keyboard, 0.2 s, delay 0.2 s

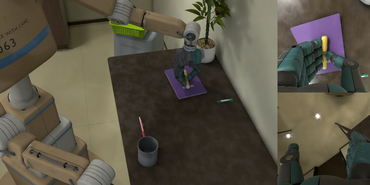R -113 982 398, 0 100 0, 57 0 83, 156, tips 0 -96 181, 43 93 184, 14 93 184, -14 93 184, -43 93 184. L 225 1111 1185, 0 100 0, 100 0 4, 8, tips 0 20 180, 43 -14 184, 14 -14 184, -14 -14 184, -43 -14 184. Camera 1155, -1 72 69, 100 1 0

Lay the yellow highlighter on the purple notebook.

L> a1 f2 x8
